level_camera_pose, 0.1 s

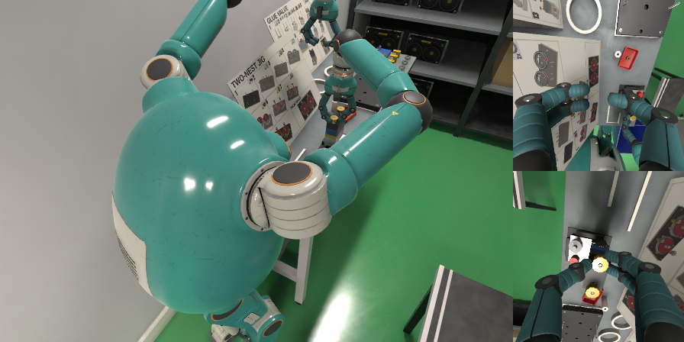R 218 635 873, -2 100 1, -96 -2 27, 17, tips 0 -17 144, 12 16 146, -12 18 146. L 192 508 1097, -1 100 -1, 85 0 -52, 23, tips 0 21 129, 12 -19 130, -12 -19 130. Base. Camera 1619, -3 70 71, 100 4 0
R555659468498600501404498527017t500500500i500500500m500500500 L548627524499600499585500448023t500500500i500500500m500500500 B500500500

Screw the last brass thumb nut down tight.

R555659468499600500428499570002t500505498i500495499m500493498 L548627524499600499585500448022
